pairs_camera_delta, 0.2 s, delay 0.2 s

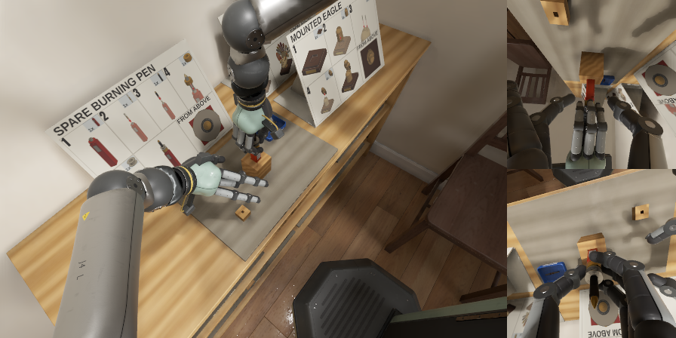R 6 -68 702, 6 51 86, -74 60 -30, 19, tips 0 -15 144, 23 6 143, 0 21 147, -23 5 143. L -57 -4 669, 52 -17 84, -77 -53 37, 49, tips 0 34 145, 23 -102 129, 0 -33 147, -23 -103 129. Base. Camera 717, -5 -52 -85

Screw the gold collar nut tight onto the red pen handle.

R: position x=-2 y=+1 z=+1 rotation rx=+3.1 ry=+26.3 rz=+44.8 grip=-15 thumb thumb_x=+0 thumb_y=+13 thumb_z=-6 index index_x=+0 index_y=+1 index_z=+0 middle middle_x=+0 middle_y=-19 middle_z=-6 ring ring_x=+0 ring_y=+1 ring_z=+0 | L: position x=-1 y=+0 z=+0 grip=+1 thumb thumb_x=+0 thumb_y=+0 thumb_z=+0 index index_x=+0 index_y=+0 index_z=+0 middle middle_x=+0 middle_y=+0 middle_z=+0 ring ring_x=+0 ring_y=+0 ring_z=+1 | base forward=+0 left=+0 turn_left=+0.0
